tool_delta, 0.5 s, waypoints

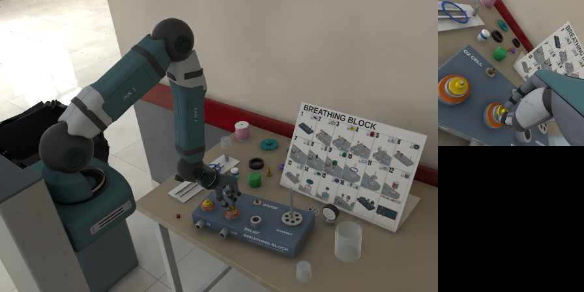R -69 902 1053, 12 99 -11, 68 0 73, 2, tips 15 34 124, 16 57 125, 7 44 68. Base. Camera 996, -6 54 84, 99 12 0

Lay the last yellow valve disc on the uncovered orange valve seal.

R501500503500500500498t500502500i500498500m500499499 B500500500
